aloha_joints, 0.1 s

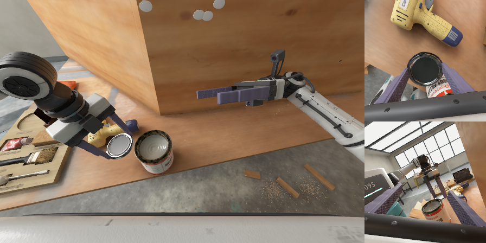R joints 46 51 -45 98 -26 71 -45, 399 -74 1154, -25 97 5, 79 23 -57, 118. L joints 109 67 -106 133 98 -78 121, 343 218 997, 5 -15 -99, 83 -55 12, 85. Torso joints 402. Base. Head 0 51. Camera 146 0 1364, 62 0 -78, 0 -100 0
[1.911, 1.165, -1.844, 2.313, 1.717, -1.354, 2.104, 0.66, 0.809, 0.890, -0.787, 1.709, -0.451, 1.233, -0.781, 0.92, 0.402, 0.000, 0.000, 0.000, 0.000, 0.898]

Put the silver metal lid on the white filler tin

[1.882, 1.249, -1.772, 2.192, 1.817, -1.222, 1.885, 0.59, 0.798, 0.744, -0.830, 1.595, -0.482, 1.245, -0.872, 0.92, 0.402, 0.000, 0.000, 0.000, 0.000, 0.898]
